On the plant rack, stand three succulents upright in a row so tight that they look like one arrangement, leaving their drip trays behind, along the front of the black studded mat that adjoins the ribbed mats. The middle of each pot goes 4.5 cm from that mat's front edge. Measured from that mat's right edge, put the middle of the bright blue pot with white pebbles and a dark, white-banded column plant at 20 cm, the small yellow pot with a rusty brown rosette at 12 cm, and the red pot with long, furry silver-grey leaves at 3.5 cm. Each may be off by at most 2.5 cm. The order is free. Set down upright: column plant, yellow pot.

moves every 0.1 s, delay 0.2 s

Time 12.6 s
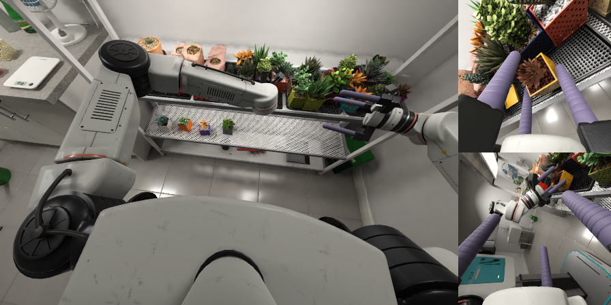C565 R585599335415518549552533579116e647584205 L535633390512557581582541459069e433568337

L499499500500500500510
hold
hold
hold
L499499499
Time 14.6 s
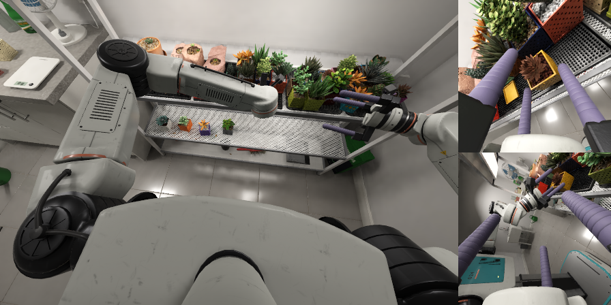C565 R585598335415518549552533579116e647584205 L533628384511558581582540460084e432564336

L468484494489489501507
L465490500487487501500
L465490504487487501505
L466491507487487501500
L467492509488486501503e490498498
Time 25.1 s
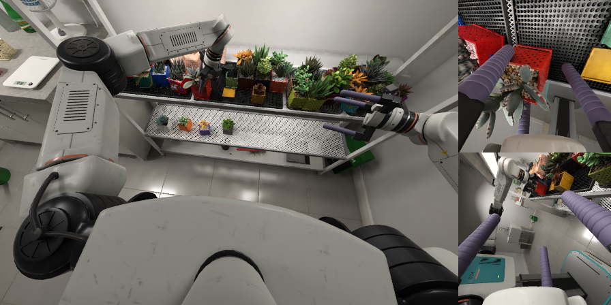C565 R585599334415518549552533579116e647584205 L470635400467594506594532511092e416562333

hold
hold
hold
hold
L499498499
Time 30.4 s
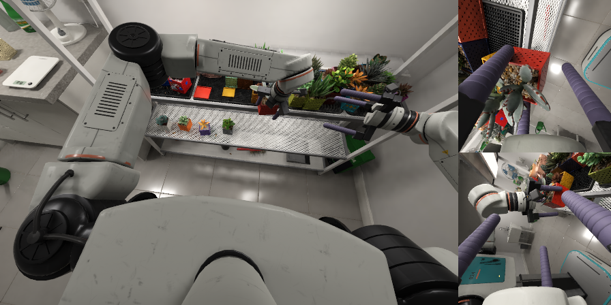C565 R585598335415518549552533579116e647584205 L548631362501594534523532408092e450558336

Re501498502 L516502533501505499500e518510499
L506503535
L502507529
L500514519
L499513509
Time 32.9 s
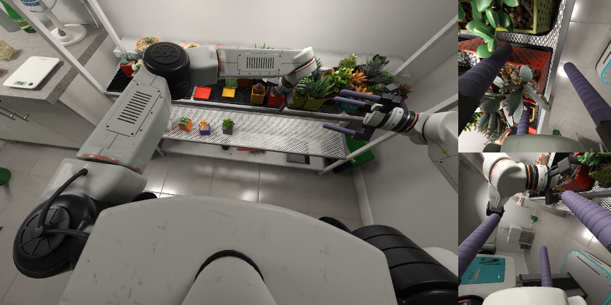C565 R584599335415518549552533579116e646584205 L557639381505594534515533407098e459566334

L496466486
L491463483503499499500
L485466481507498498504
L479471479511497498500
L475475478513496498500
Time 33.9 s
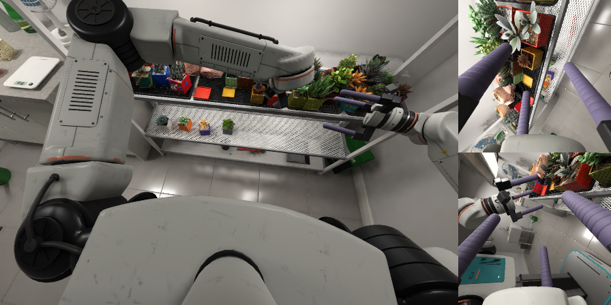C565 R585599335415518549552533579116e646584205 L536608363509578562531557424100e433544334

L451491515500488488500
L452494519499489487500
L454495520498489487500
L455495520497488487500
L455495519497489488500
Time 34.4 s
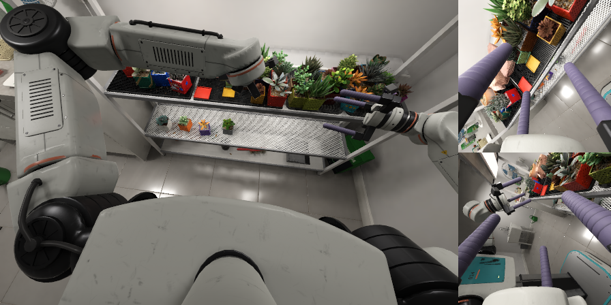C565 R585599335415518549552533579116e647584205 L510603372514575565559546434100e403550328

L455494519498489487500e458521478
L456494519498489487500e462521477
L456495520498489487500
L456494520498489487500
L455495519497489487500
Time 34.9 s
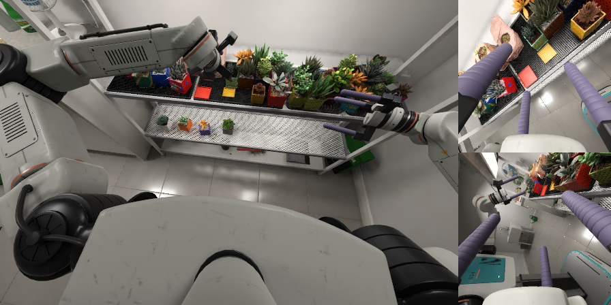C565 R585598335415518549552533579116e647584205 L486600383518574564581525448100e380560315

L455495519497489487500
L456494520498489487500
L455494520498488486500
L455495520498489487500
L455496521497490488500
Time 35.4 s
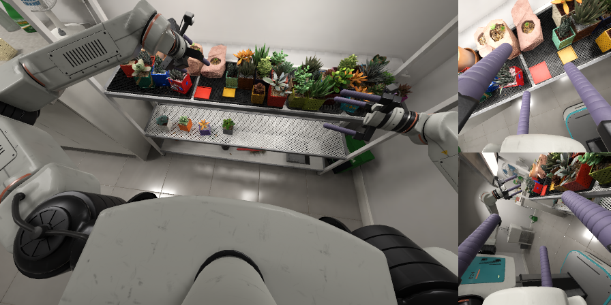C565 R585598335415518549552533579116e647584205 L461597395523572565594499467100e365565300

L457500523496491489500e491507487
L460504524494492490500e496506494
R499499499 L464509525492493492500e501505501
L467512526492495494500
L471517526491496495500
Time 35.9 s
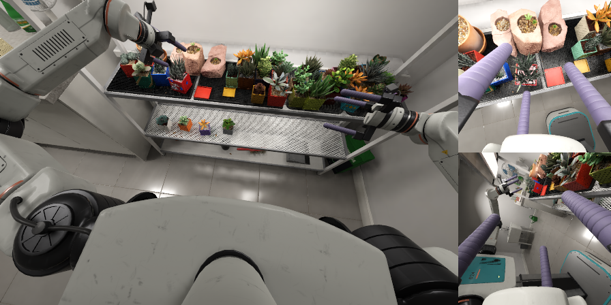C565 R585598335415518549552533579116e647584205 L438599409527574561596478484100e361568294

L474518526490497496500
L476520525489498498500
L478521524488499499500
L482517518489499500500
L487512509490498503500
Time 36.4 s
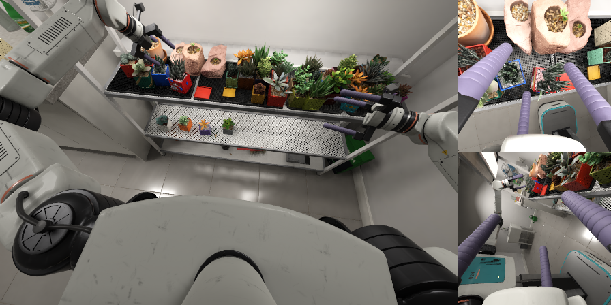C565 R585598335415518549552533579116e647584205 L424610423530584546595469494100e368569304

L491507501491498505500
L494504498491499506500
L494505497491500507500
L495505496491499507500
L495504496491499507500
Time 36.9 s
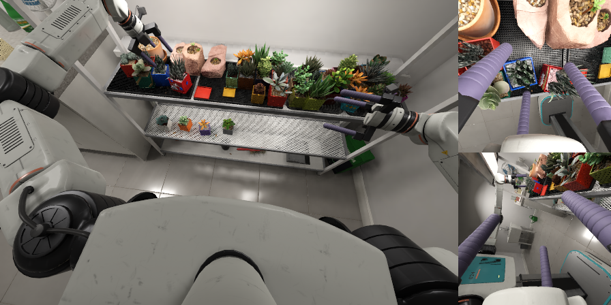C565 R585598334415518549552533579116e647584205 L419615426522593529597477501100e377565313

L495503496491499507500
L495503496492499507500
L495504496491500506500
L495504496491500506500
L495504496491499507500
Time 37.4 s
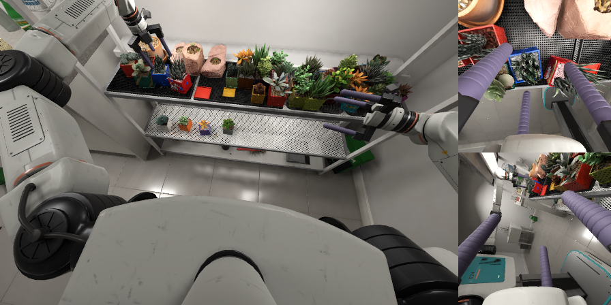C565 R585598334415518549552533579116e647584205 L416618424510599513599489505100e386561320

L496503496492499506500
L497501497494500505500
L497501498496500503500
hold
hold
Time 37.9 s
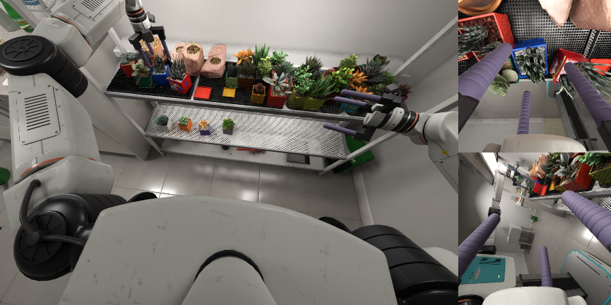C565 R585598334415518549552533579116e647584205 L414620423500600500600500507100e396558326

hold
hold
L500499498
L501499498
hold
hold
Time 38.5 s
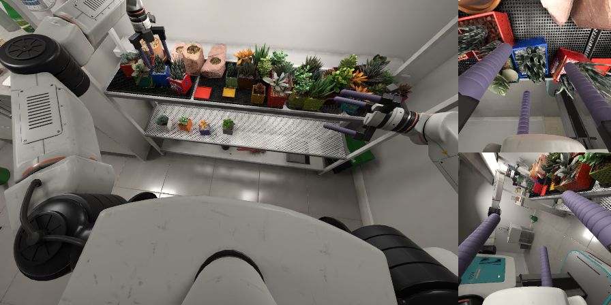C565 R585598334415518549552533579116e647584205 L414620423500600500600500507100e396558326

L500506497
L500514497
L499522498
L499526498
L498523498
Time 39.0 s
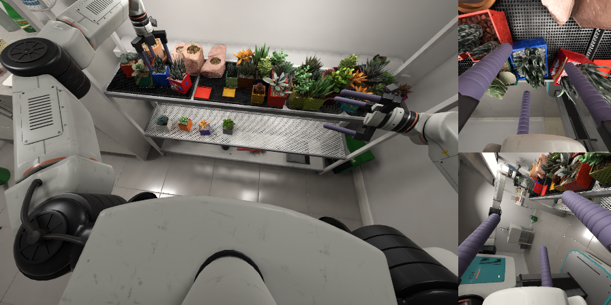C565 R585598334415518549552533579116e647584205 L415626422500600499600500507100e396561326

L498518498
L499514499
L499511499
L499505499
hold
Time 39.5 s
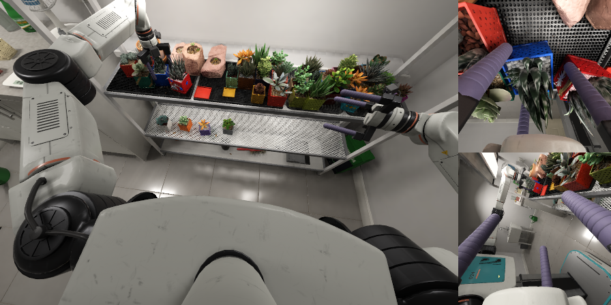C565 R585598334415518549552533579116e647584205 L414636422500600500600500507100e395566326

hold
L500499499501500500480
hold
L499500499500500500500
hold
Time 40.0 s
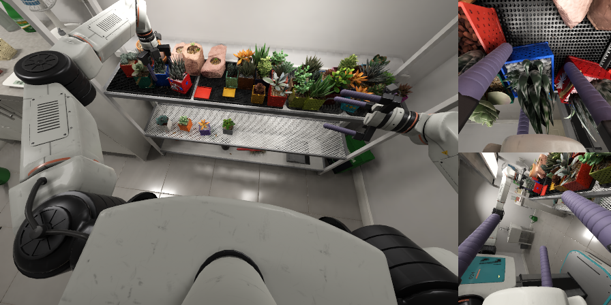C565 R585598334415518549552533579116e647584205 L414636422500600500600500507089e394566325

hold
hold
hold
hold
hold
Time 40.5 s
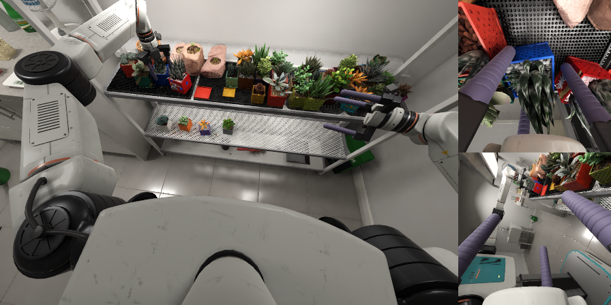C565 R585598334415518549552533579116e647584205 L414636422500600500600500507088e395566325

hold
hold
hold
hold
hold
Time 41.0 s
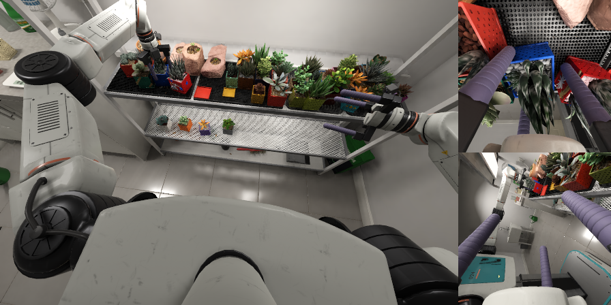C565 R585598334415518549552533579116e647584205 L414636422500600500600500507088e395566325

hold
hold
hold
hold
hold
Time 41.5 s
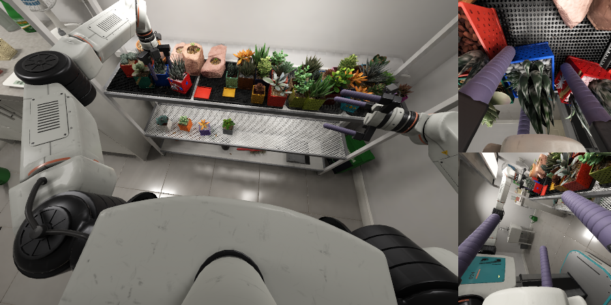C565 R585598334415518549552533579116e647584205 L414636422500600500600500507088e395566325

hold
hold
hold
hold
hold
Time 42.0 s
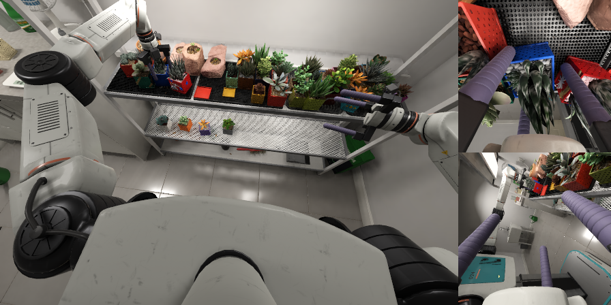C565 R585598334415518549552533579116e647584205 L414636422500600500600500507088e395566325

hold
hold
hold
hold
hold
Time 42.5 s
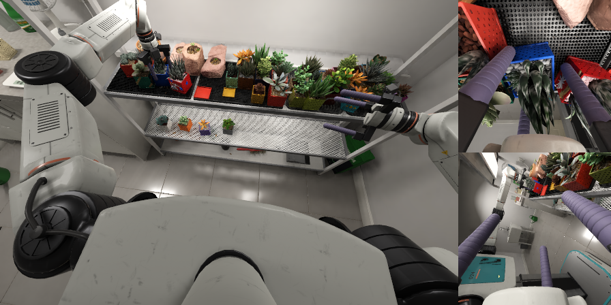C565 R585598334415518549552533579116e647584205 L414636422500600500600500507088e395566325

hold
hold
hold
hold
hold
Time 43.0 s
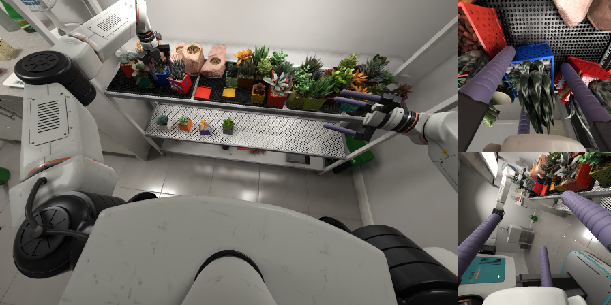C565 R585598334415518549552533579116e647584205 L414636422500600500600500507088e395566325

hold
hold
hold
hold
hold
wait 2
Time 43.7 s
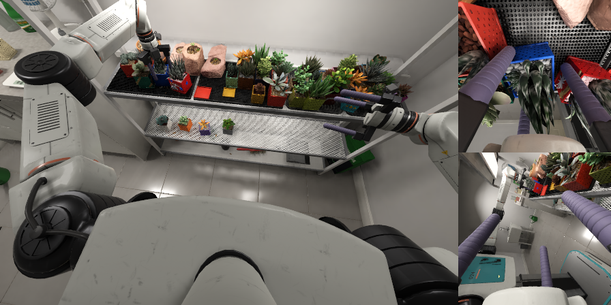C565 R585598334415518549552533579116e647584205 L414636422500600500600500507088e395566325

hold
hold
hold
hold
hold
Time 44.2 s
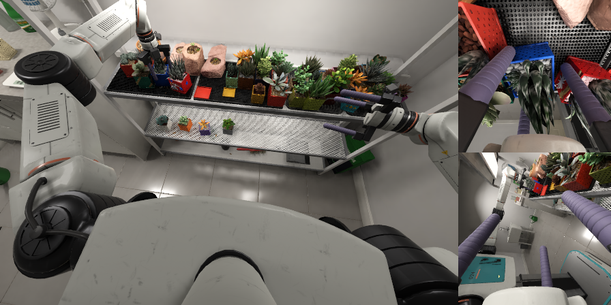C565 R585598334415518549552533579116e647584205 L414636422500600500600500507088e395566325

hold
hold
hold
hold
L501496499
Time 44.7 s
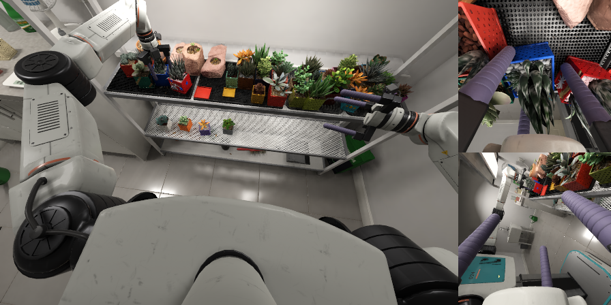C565 R585598334415518549552533579116e647584205 L414636422500600500600500507088e395566325

L503490500
L505483501500502499500
L506478501500504498500
L505474500500505496500
L502472498499505495500
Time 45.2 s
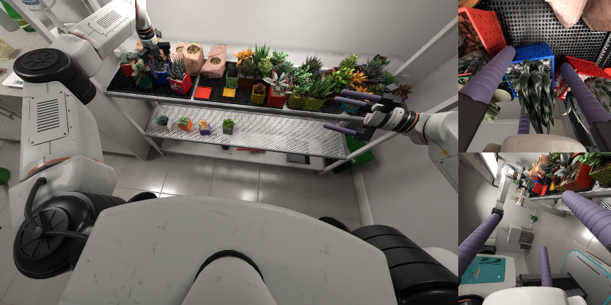C566 R585598334415518549552533579116e647584204 L416632423501600500600499505088e396564326

L498472497500504495500
L498476497500503495500
L498483497500502497500
L499492498500501499500
hold
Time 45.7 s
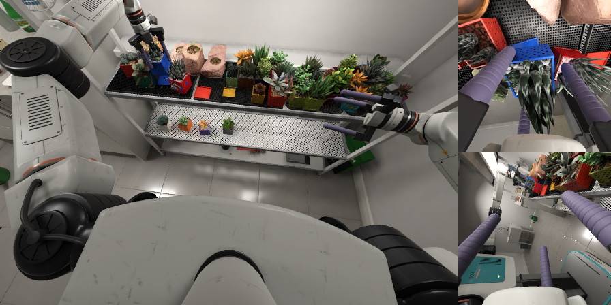C565 R585598334415518549552533579116e647584204 L416619422510599499599490497088e396559325

hold
hold
hold
hold
hold
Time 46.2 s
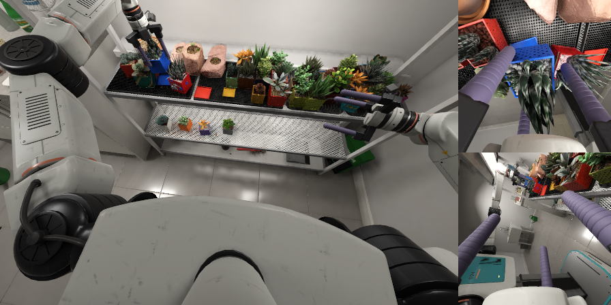C565 R585598334415518549552533579116e647584204 L416618422510599499599490496088e396558325

hold
hold
hold
hold
hold
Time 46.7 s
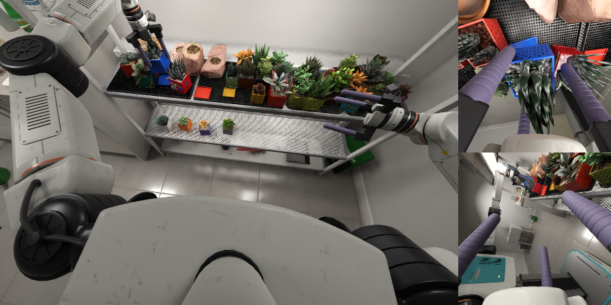C565 R585598334415518549552533579116e647584204 L416618422510599499599490496088e396558325

hold
hold
hold
hold
hold
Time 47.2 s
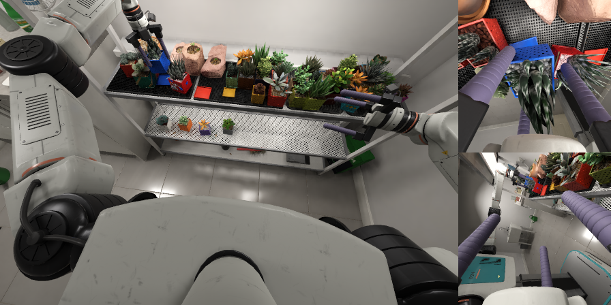C565 R585598334415518549552533579116e647584204 L416618422510599499599490496088e396558325

hold
hold
hold
hold
hold
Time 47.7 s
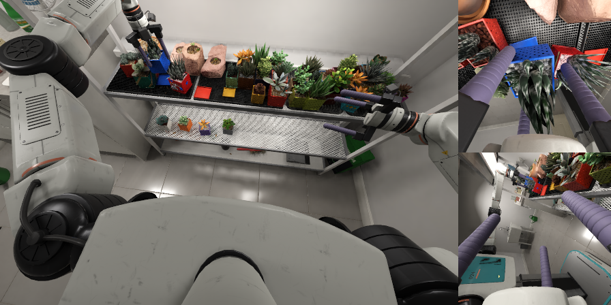C565 R585598334415518549552533579116e647584204 L416618422510599499599490496088e396558325

hold
hold
hold
hold
hold
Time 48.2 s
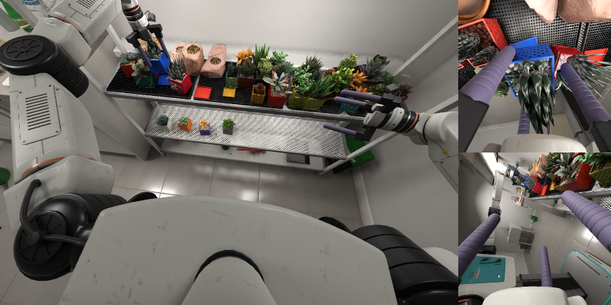C565 R585598334415518549552533579116e647584204 L416618422510599499599490496088e396558325

hold
hold
hold
hold
hold
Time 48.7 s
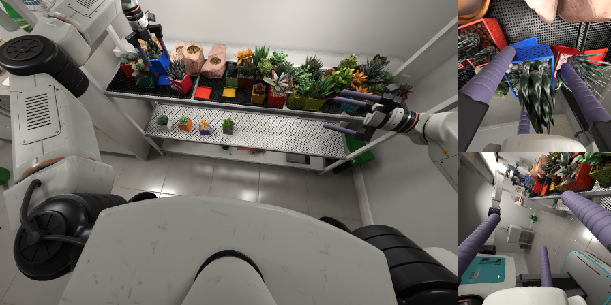C565 R585598334415518549552533579116e647584204 L416618422510599499599490496088e396558325

L500497497
L498497490500501499500
L496497481500502498500e480504489
L495497472500502498500e471505482
L494498465500502499500e467505477
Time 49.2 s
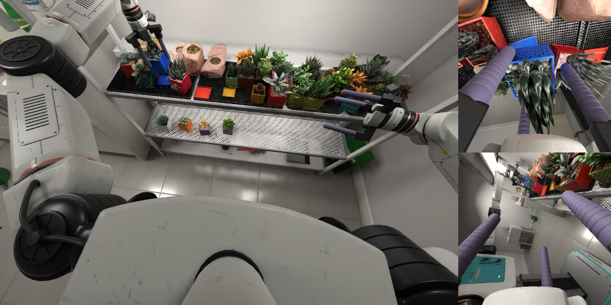C566 R585598334415518549552533579116e647584204 L415618420511599499599489495088e390559322

L494498460e467502474
L495498456e469501473
L496498455e471502471
L497498456499501500500e475504473
L505499461499506500500
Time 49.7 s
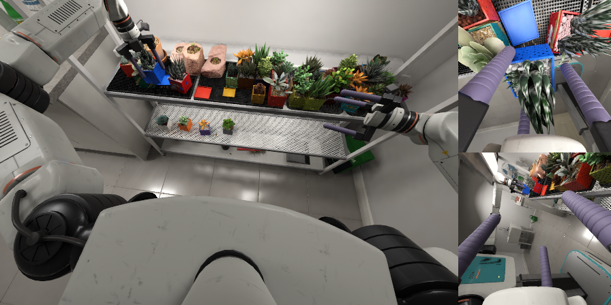C565 R585598334415518549552533579116e647584205 L413618399512599499599488493088e370561305

L516500468500512501500
L524501477500516501500
L528501484500517501500
L528501487500517502500
L527500487501518502500
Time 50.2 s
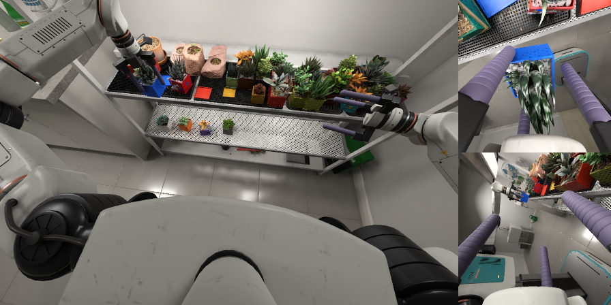C565 R585599335415518549552533579116e647584205 L420619382510599498596490474088e365562299

L527500487502518501500
L527500487502517501500
L526500487501517502500
L526500487501517502500
L527501487501517501500
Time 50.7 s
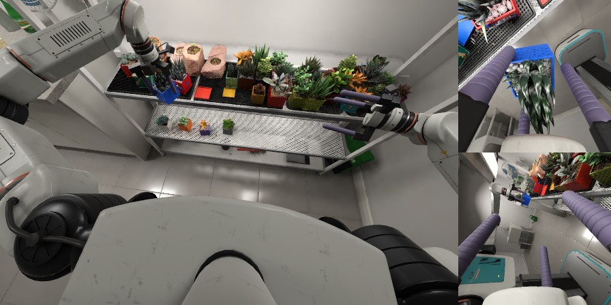C565 R585599335415518549552533579116e647584205 L435621376506600498582494443088e368560303

L527501487501517501500
L527500488501517501500
L529500490501517501500e514501515
L534501493501518501500
L538501496501518501500
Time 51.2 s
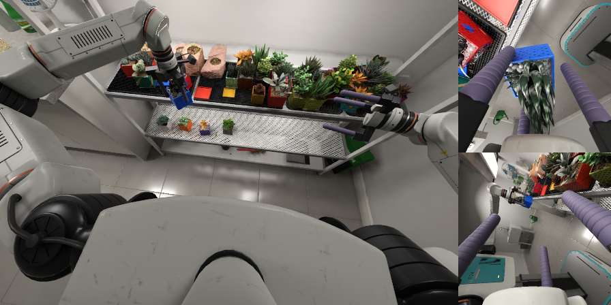C565 R585599335415518549552533579116e647584205 L450622369502600499559498419088e373559309

L543501500501517501500
L547502503501517500500
L549502506501516500500
L549502510501516500500
L550502511500516499500
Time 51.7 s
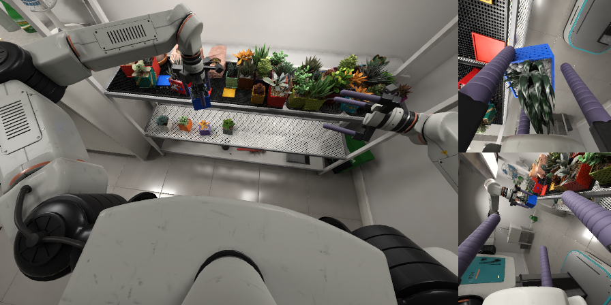C565 R585599335415518549552533579116e647584205 L474624369500600499528500404088e391557323

L549502511500515499500e546502521
L546502513501513499500e546503518
L543503516501512499500e546503515
L536503522501508499500e544504512
L528504527501504499500e541504509
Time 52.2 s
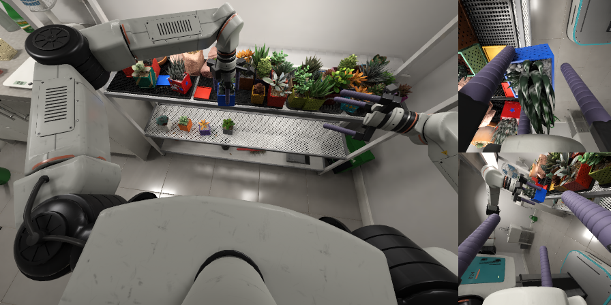C565 R585599334415518549552533579116e647584205 L502626376500600499500499400088e416557333

L522506529501502499500e537505506
L517508529e535510505
L510512521
L503517511
L499516504
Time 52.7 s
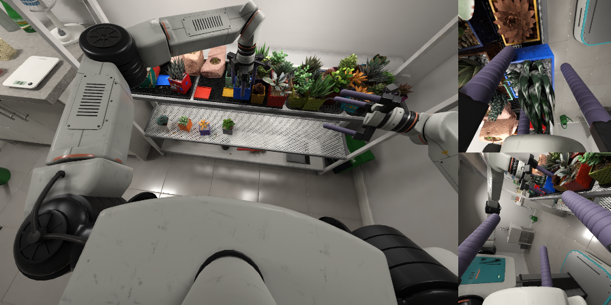C565 R585599334415518549552533579116e646584205 L516630390500600499493499400088e435561336

L497512500
L498506500
L499500500501500500514
L498499500500500500506
hold
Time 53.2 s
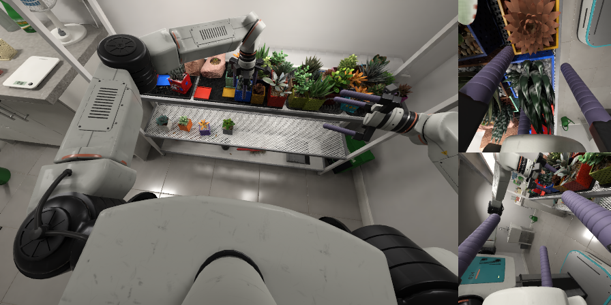C565 R585599334415518549552533579116e647584205 L517637392500600500493500400088e436564337

L499499499
hold
hold
hold
hold
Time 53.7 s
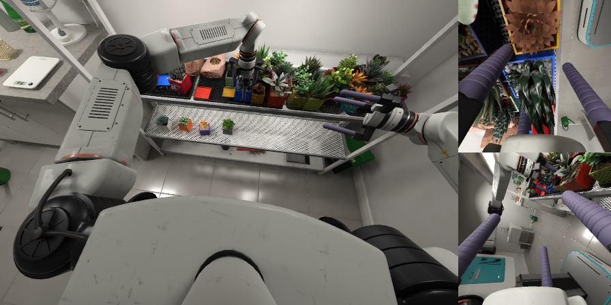C565 R585599334415518549552533579116e647584205 L517637393500600500493500400095e436564337

hold
L497498500
hold
hold
hold
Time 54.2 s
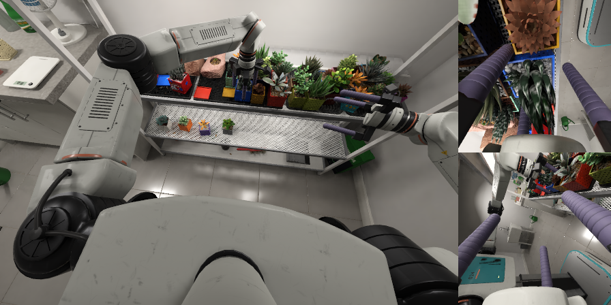C565 R585599334415518549552533579116e647584205 L517637393500600500493500400095e436564337

hold
hold
hold
hold
hold
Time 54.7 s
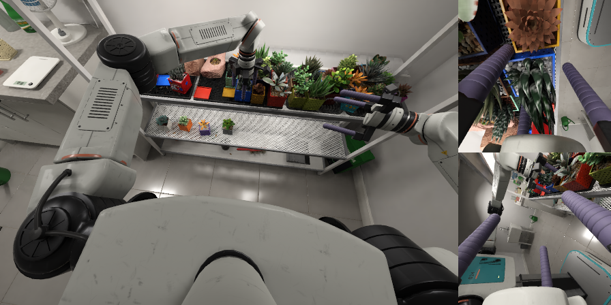C565 R585599334415518549552533579116e647584205 L517637393500600500493500400095e436564337

hold
hold
L499490499
L499480497
L498475488
